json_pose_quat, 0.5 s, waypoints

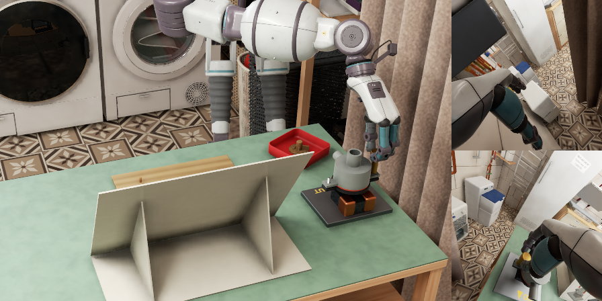R 849 155 142, -1 1 -100, 98 20 -1, 16, tips 20 41 152, 34 78 154, 8 76 153. L 571 775 199, 0 0 -100, -100 0 0, 119, tips 21 13 152, 30 -130 154, 6 -130 154. Camera 2231 -368 1035, -84 11 -53, 12 99 2
{"right": {"position": [0.849, 0.155, 0.142], "rotation": [0.006, -0.632, -0.775, -0.002], "gripper": 0.016, "thumb": [0.020, 0.041, 0.152], "index": [0.034, 0.078, 0.154], "middle": [0.008, 0.076, 0.153]}, "left": {"position": [0.571, 0.775, 0.199], "rotation": [0.000, -0.707, 0.707, 0.000], "gripper": 0.119, "thumb": [0.021, 0.013, 0.152], "index": [0.030, -0.130, 0.154], "middle": [0.006, -0.130, 0.154]}}

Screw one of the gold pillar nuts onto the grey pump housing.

{"right": {"position": [0.850, 0.156, 0.144], "rotation": [0.001, -0.710, -0.704, -0.001], "gripper": 0.003, "thumb": [0.020, 0.040, 0.152], "middle": [0.008, 0.077, 0.153]}, "left": {"position": [0.572, 0.775, 0.199]}}
